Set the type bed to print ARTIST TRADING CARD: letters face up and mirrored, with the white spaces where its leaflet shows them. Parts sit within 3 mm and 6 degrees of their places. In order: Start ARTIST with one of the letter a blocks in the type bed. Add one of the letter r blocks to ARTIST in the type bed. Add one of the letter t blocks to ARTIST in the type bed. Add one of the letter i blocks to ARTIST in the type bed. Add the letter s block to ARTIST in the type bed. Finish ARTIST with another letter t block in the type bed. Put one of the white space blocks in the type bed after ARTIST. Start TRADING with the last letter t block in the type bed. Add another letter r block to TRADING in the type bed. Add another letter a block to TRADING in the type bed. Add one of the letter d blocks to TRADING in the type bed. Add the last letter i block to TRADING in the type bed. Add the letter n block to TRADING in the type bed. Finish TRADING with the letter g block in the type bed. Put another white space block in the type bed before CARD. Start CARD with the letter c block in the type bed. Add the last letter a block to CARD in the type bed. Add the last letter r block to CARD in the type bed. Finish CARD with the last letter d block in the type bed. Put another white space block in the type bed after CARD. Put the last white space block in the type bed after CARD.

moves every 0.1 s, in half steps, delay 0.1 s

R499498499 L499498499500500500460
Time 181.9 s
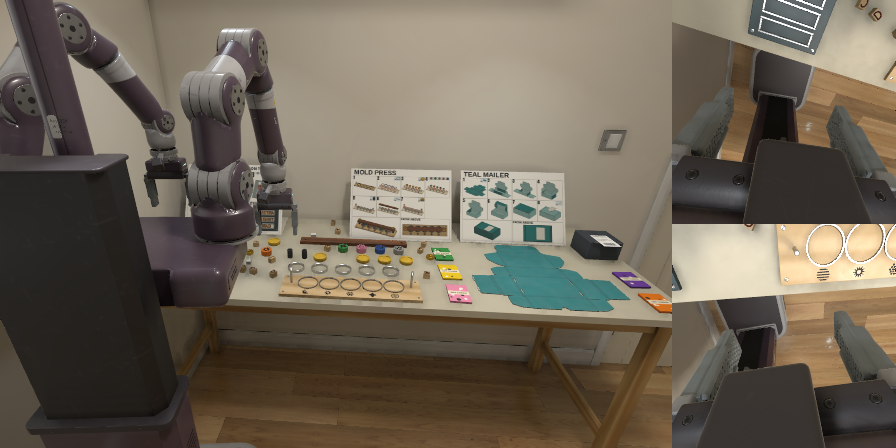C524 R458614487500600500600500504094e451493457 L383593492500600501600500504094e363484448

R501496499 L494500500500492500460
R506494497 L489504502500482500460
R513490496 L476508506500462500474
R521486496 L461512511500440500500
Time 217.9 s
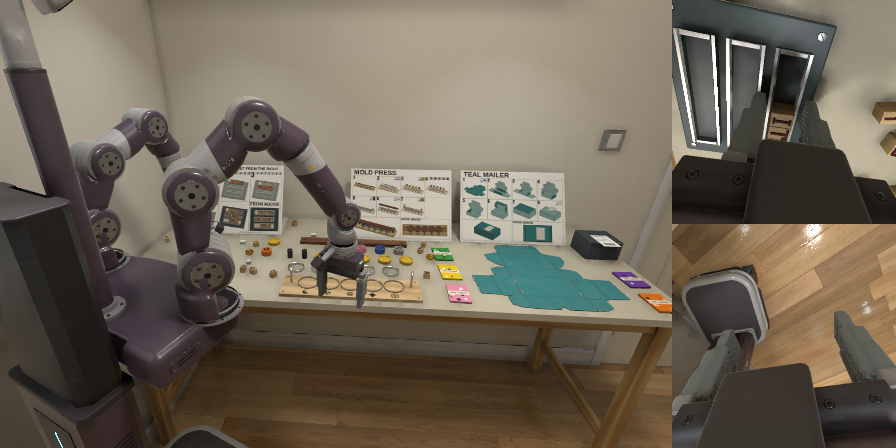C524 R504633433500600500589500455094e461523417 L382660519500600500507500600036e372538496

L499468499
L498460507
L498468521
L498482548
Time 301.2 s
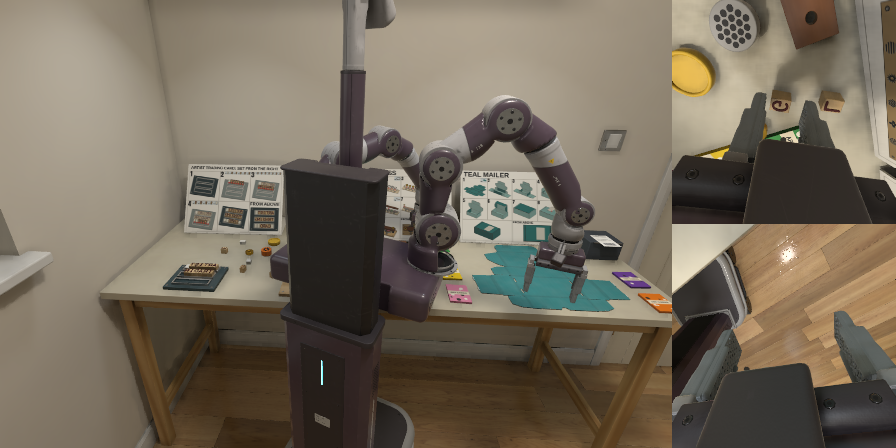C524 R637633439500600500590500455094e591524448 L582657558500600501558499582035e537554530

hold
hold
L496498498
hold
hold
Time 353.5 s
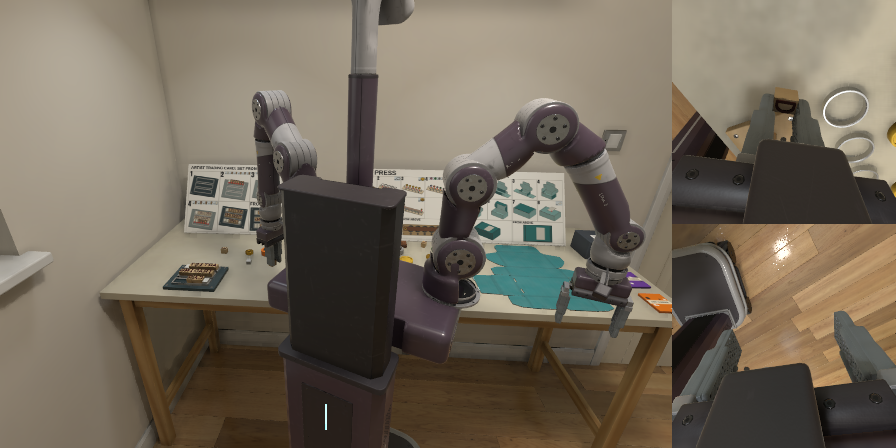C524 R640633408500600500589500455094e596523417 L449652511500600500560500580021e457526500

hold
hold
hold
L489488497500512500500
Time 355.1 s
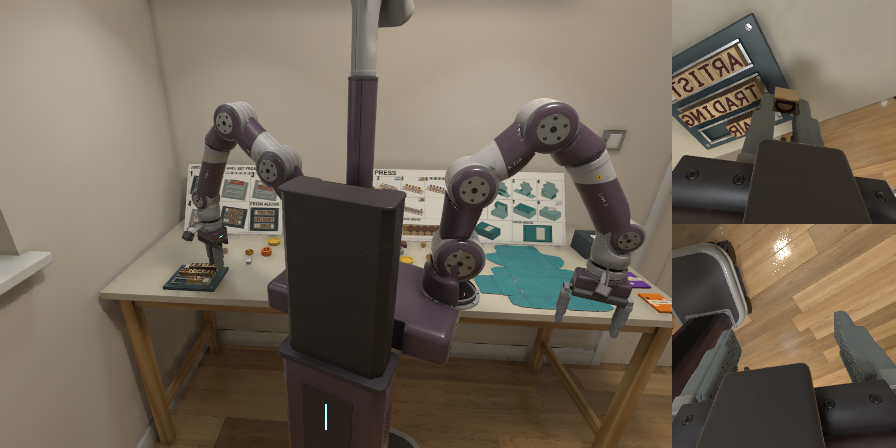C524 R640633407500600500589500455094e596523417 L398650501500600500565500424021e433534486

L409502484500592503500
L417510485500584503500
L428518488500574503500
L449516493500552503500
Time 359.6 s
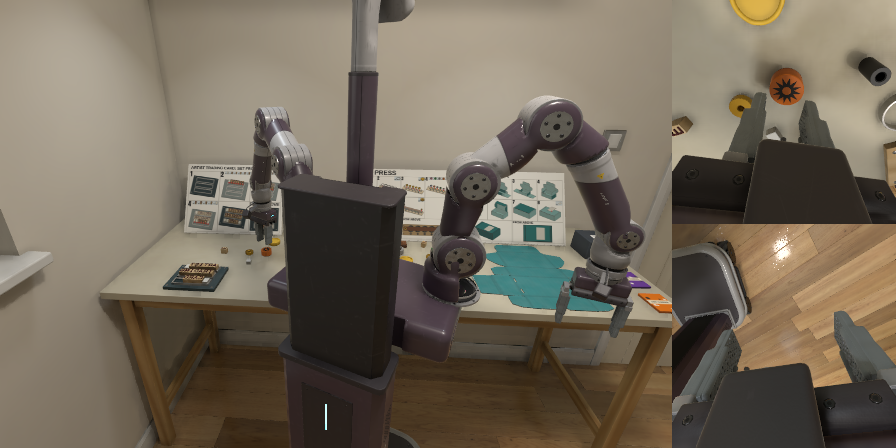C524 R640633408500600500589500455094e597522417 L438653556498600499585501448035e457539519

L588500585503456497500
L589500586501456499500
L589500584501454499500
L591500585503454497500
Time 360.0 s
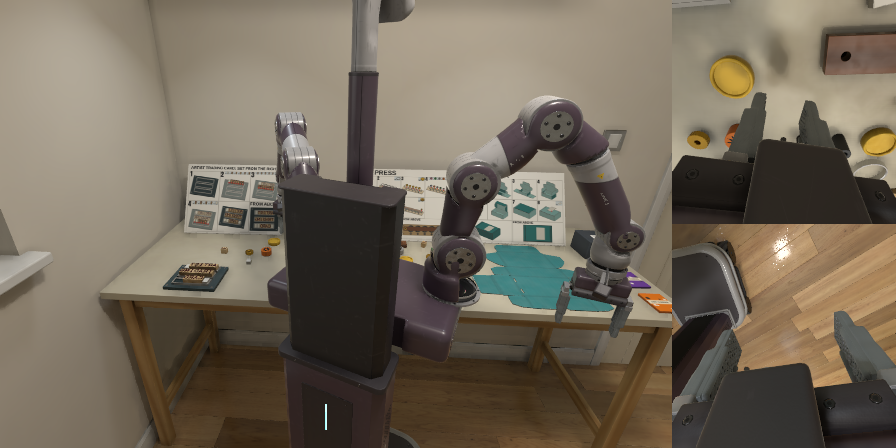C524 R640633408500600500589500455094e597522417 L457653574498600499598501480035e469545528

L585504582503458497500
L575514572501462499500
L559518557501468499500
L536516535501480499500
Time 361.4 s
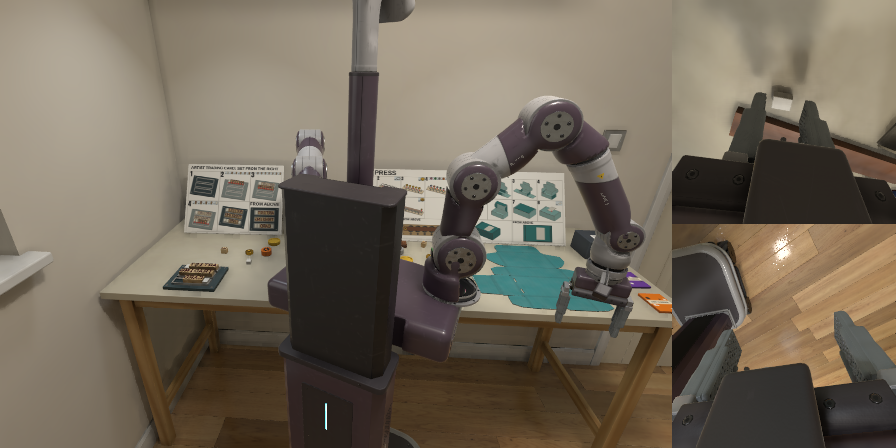C524 R640633408500600500589500455094e597522417 L476657593499600500599501514035e480557537

hold
L500514497
L500528497500498500500
L499530499
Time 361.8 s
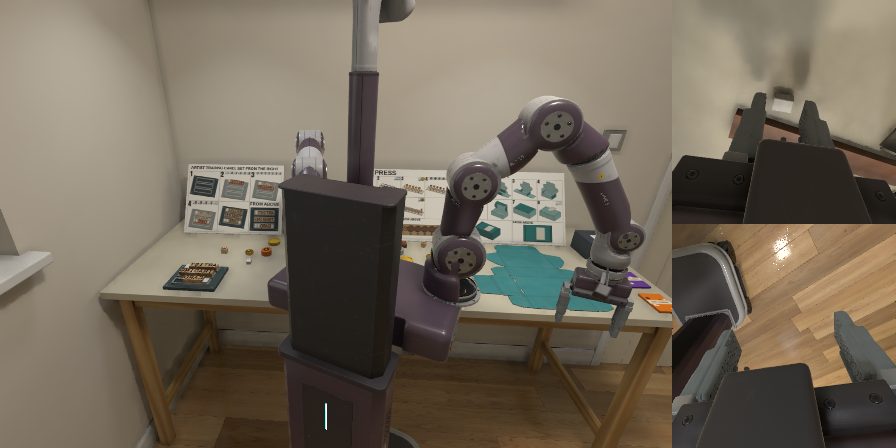C524 R640633408500600500589500455094e597522417 L476660592499600500599501515035e480560538

L499522499
L499514499
hold
L499500499
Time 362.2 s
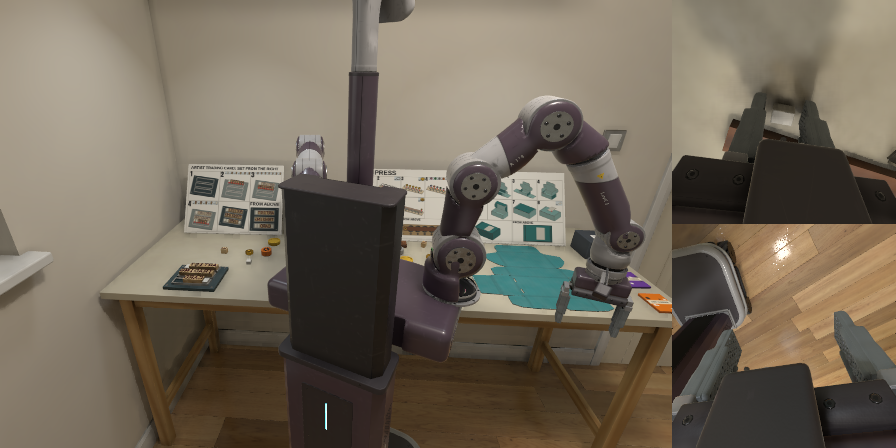C524 R640633408500600500589500455094e597522417 L476664592499600500599501515035e480562539

hold
L499498499500500500483
hold
hold
L501498499501500499495
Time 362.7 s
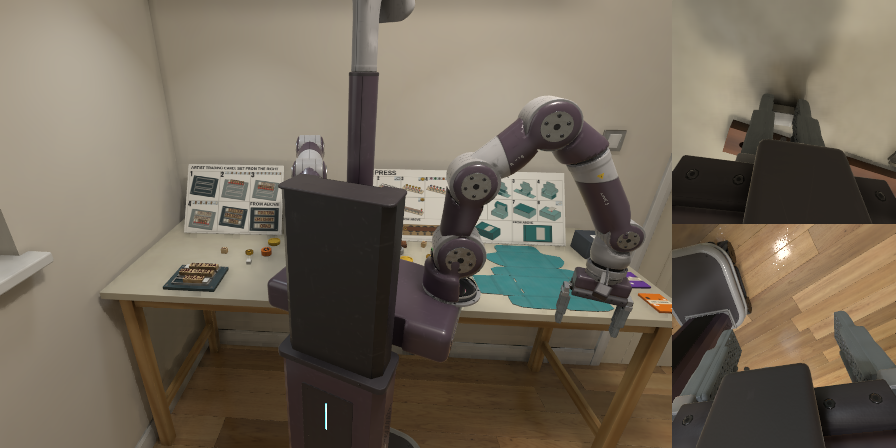C524 R640633408500600500589500455094e597522417 L476664592499600500599501515021e480562539

L501476499
L499434499500500500500
L499426499
L499460496
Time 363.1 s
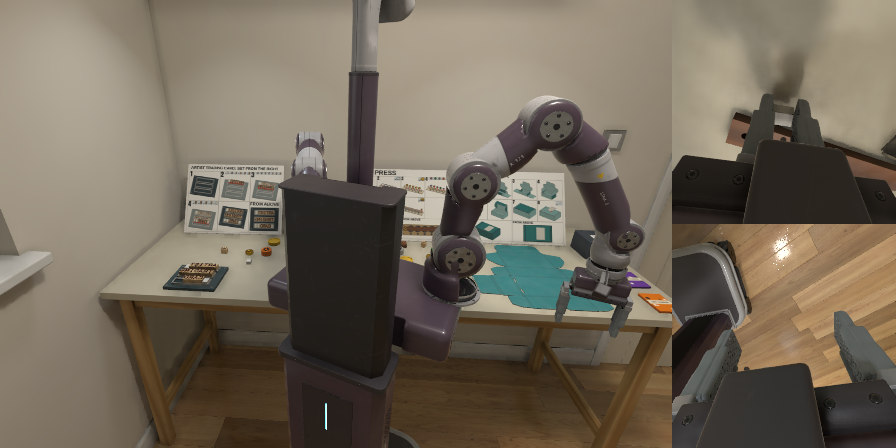C524 R640633408500600500589500455094e597522417 L476655593499600501599500515021e480555536

hold
hold
hold
hold
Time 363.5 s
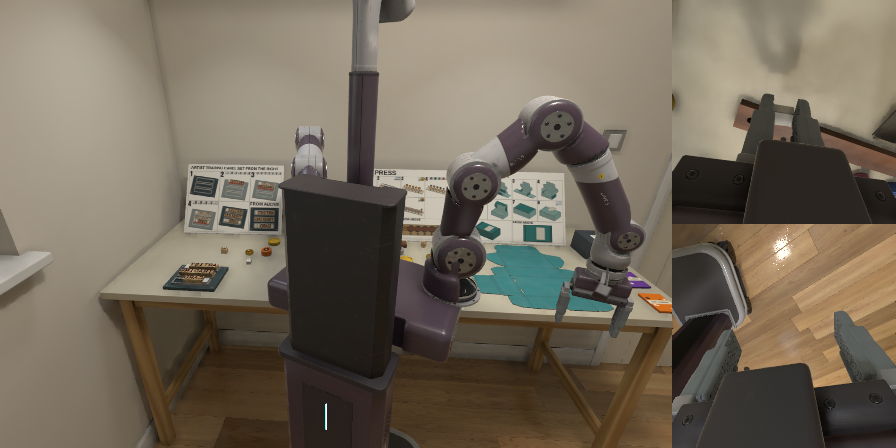C524 R640633408500600500589500455094e597522417 L476653592499600500599501515021e480555536

L488488487500496500500
L473482474500490500500
L452484455500482500500
L431494438500474500500
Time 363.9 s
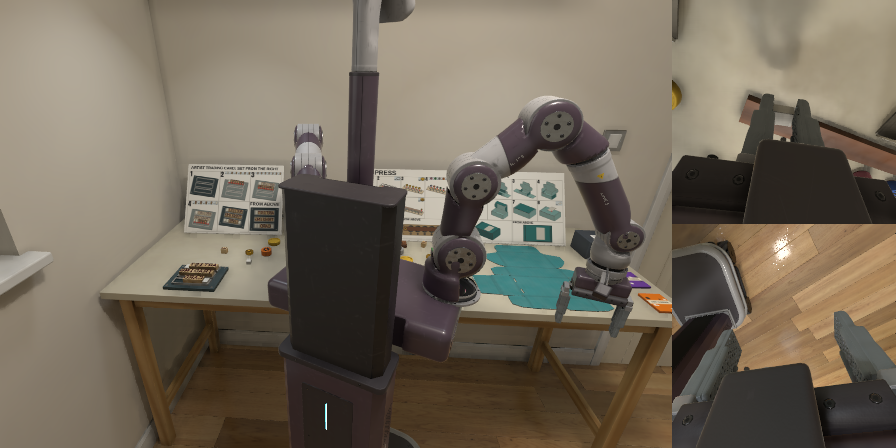C524 R640633408500600500589500455094e597522417 L472651589499600501598500520021e476550533

L416498422500470500500
L408498416499468501500
L407498415499466501500
L405498413497464500500
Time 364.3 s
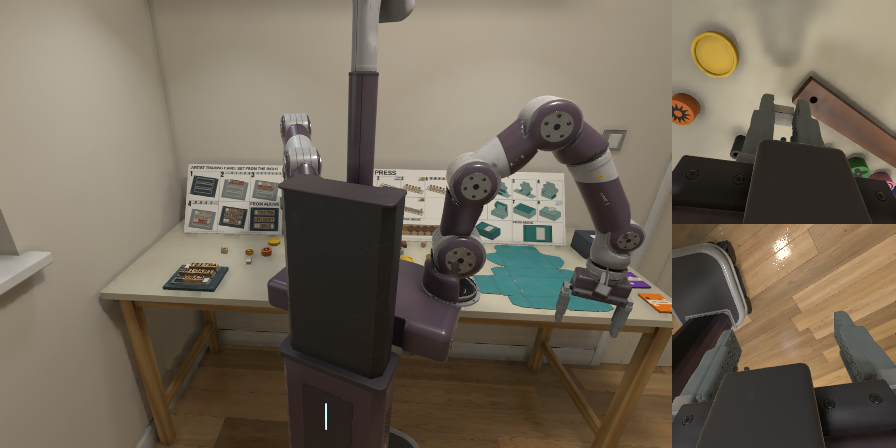C524 R640633408500600500589500455094e597522417 L453651572500600501591500542021e465542524

L407498415497464500500
L407498415499466501500
L405500413499466501500
L405500413499464501500
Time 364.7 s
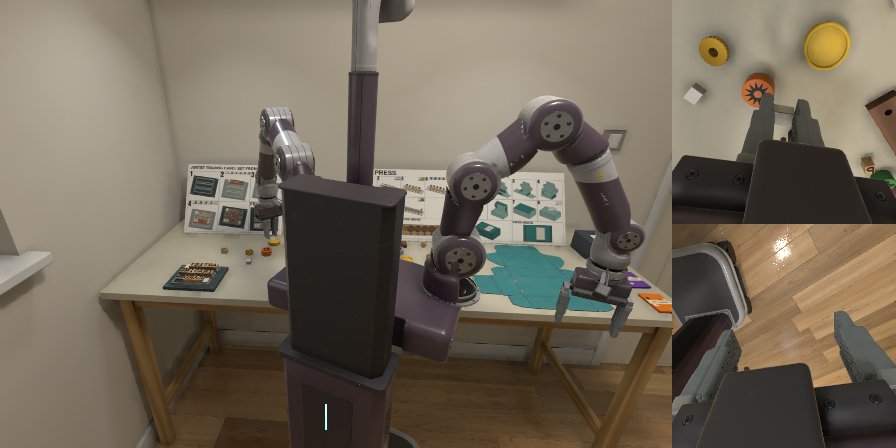C524 R640633408500600500589500455094e597522417 L433651553500600501576499565021e452538515

L405498413499464501500
L407498415499466501500
L407498415497466503500
L404500415497464503500
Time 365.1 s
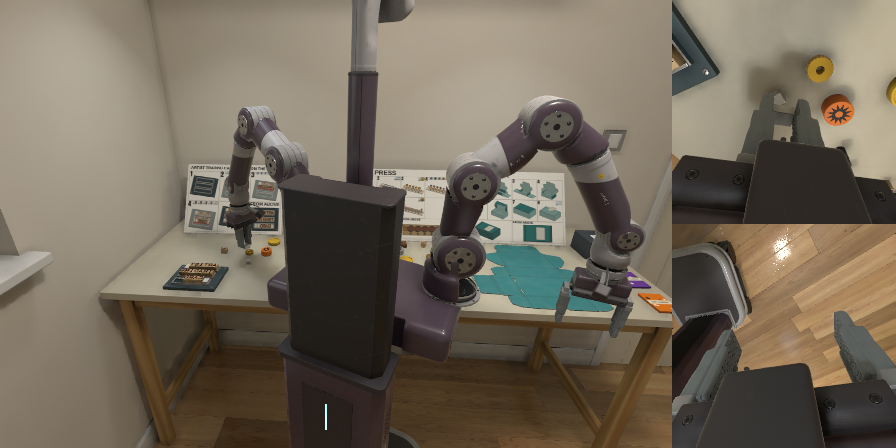C524 R640633408500600500589500455094e597522417 L412651534500600501556499583021e440537504

L405500416499464501500
L407498415499466501500
L407498415499466501500
L408500416499466501500
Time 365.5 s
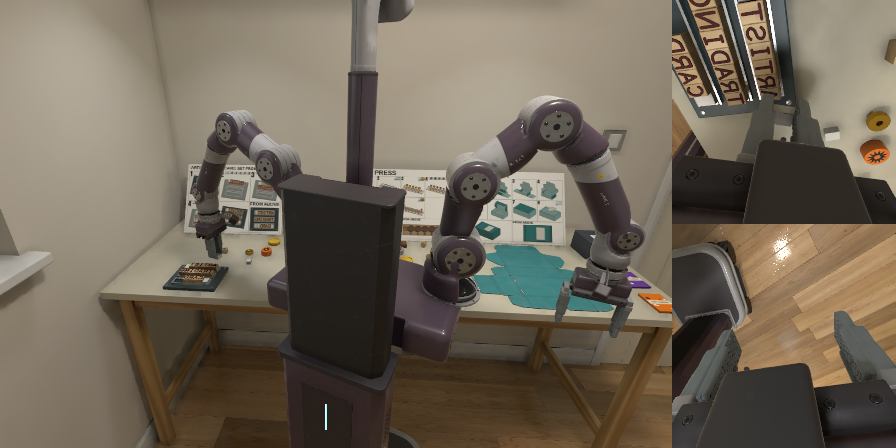C524 R640633408500600500589500455094e597522417 L391651515500600501532499595021e429540493

L415508424497468503500
L424516434497474503500
L448516453499482501500
L470512474500488503500
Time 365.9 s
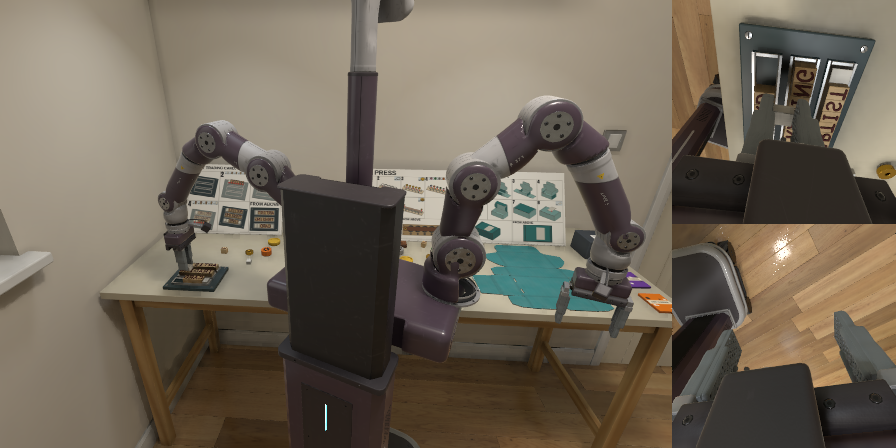C524 R640633407500600500589500455094e597522417 L374653499500600500511500599021e420547485

L486506488
hold
hold
hold
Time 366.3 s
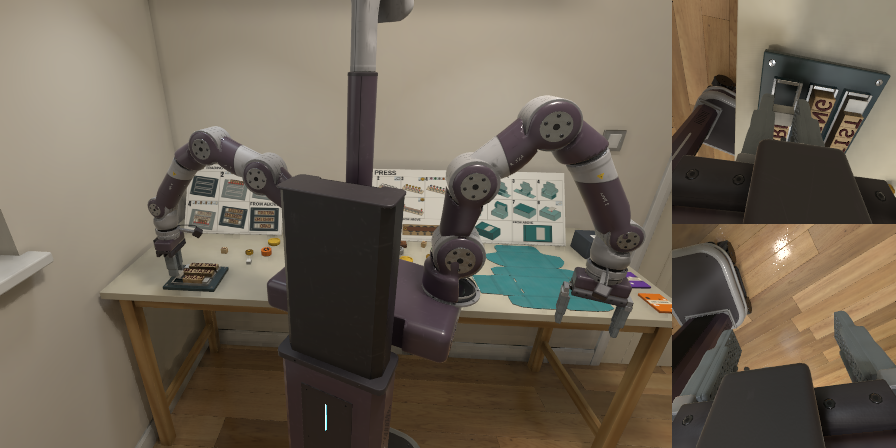C524 R640633408500600500589500455094e597522417 L371655497499600500507500600021e419548484

hold
L501498501
L503498503
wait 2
L501498501
hold
L501500501
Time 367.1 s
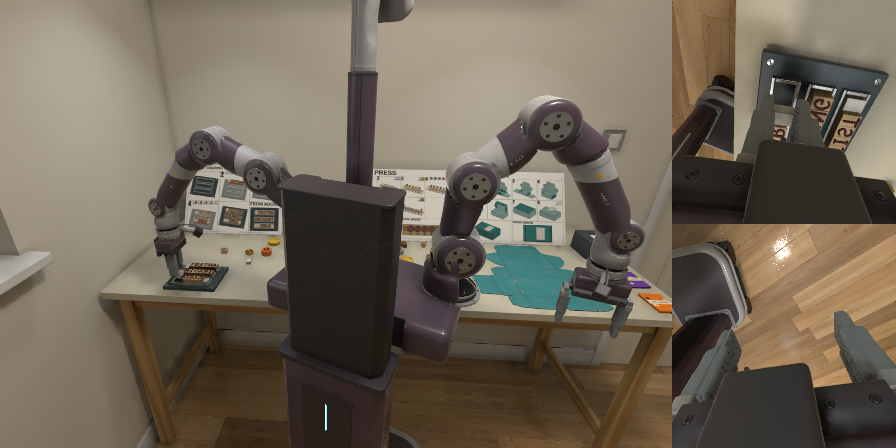C524 R640633408500600500589500455094e597522417 L371654497499600500507500600021e419548484

L501512501
L501524501
L501526499
L503522500
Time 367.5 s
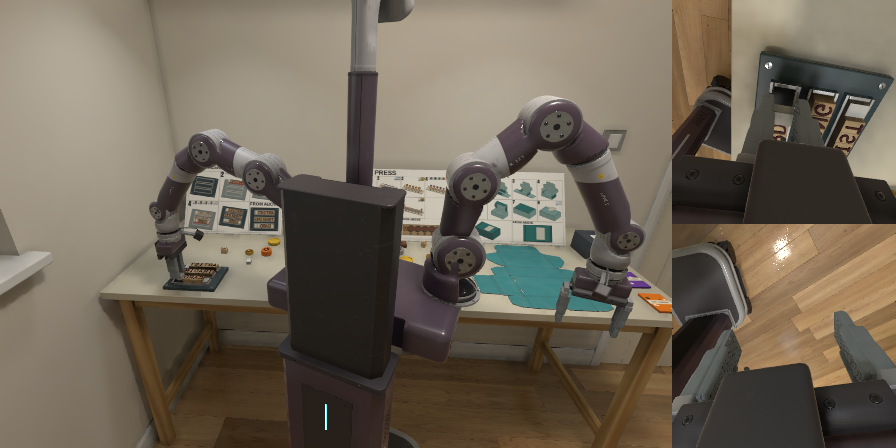C524 R640633408500600500589500455094e597522417 L371659498499600500507500600021e418551485

L506514500
L508508500
hold
L503498500
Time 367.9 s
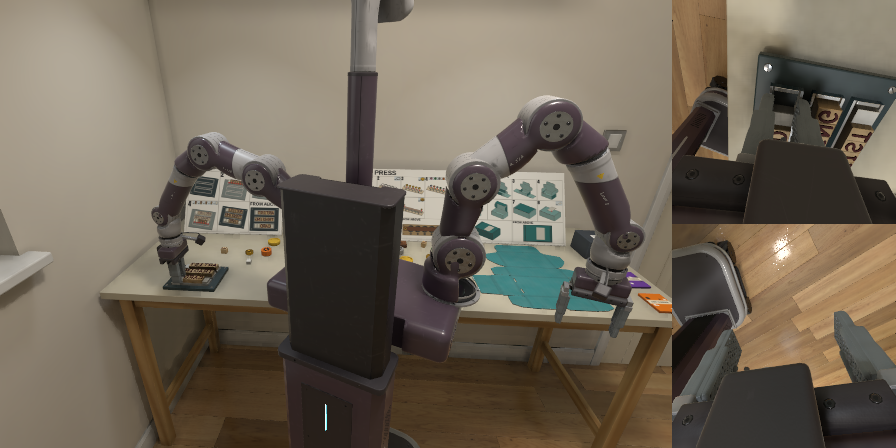C524 R640633408500600500589500455094e597522417 L372661498499600500507500600021e417552485

hold
hold
L501498501500500500515
L501498501500500500504
L501486499
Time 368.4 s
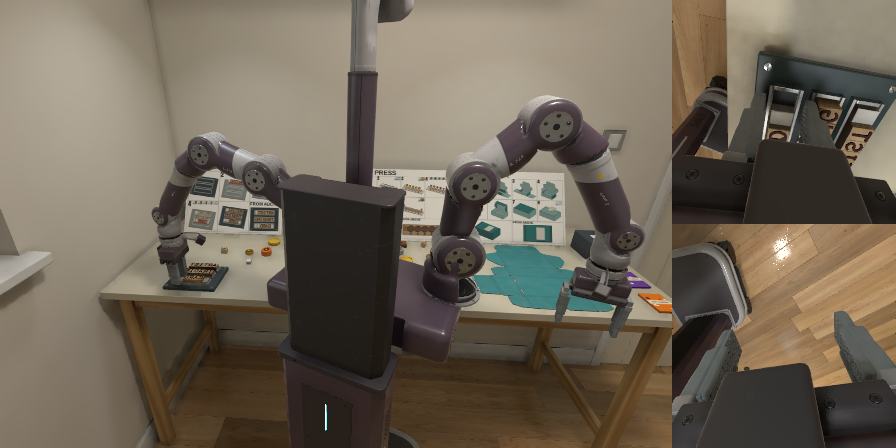C524 R640633408500600500589500455094e597522417 L372661498499600500507500600026e417552485

L501464499
L508454506
L522466515499498499500
L541482533
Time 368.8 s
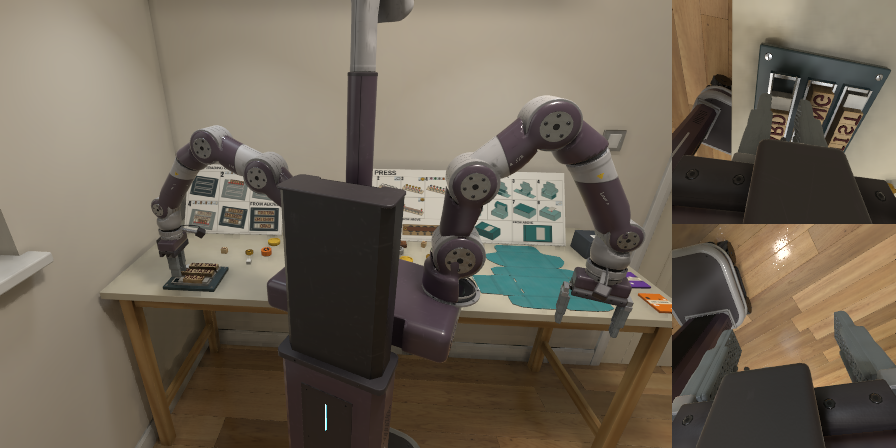C524 R640633407500600500589500455094e597522417 L374654499499600500507500600025e421546485

L563492550500496500500
L584496566500496500510
L595498575500496500500
L602498580501494499500
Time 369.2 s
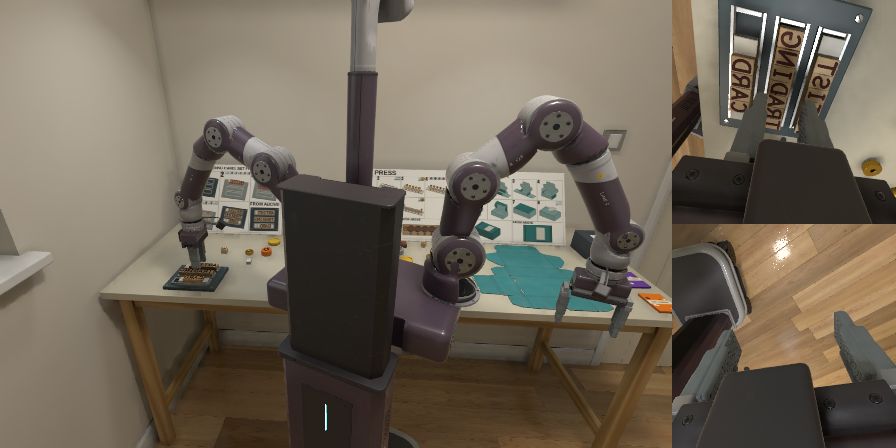C524 R640633408500600500589500455094e597522417 L391653513498600499504501600035e430540494

L605500580501494499500
L597504577501496499500
L587514569501496499500
L570518555500496497500
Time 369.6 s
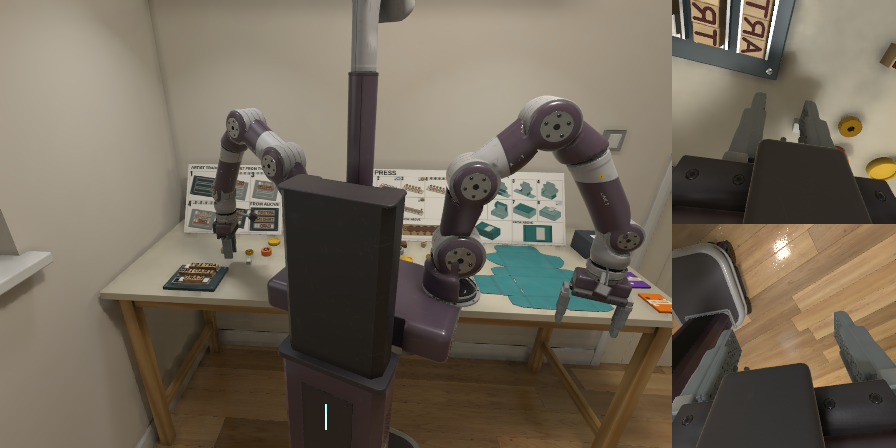C524 R640633408500600500589500455094e597522417 L412654529498600500500500600035e441538504

L546516534
L522510518
L508504506
hold
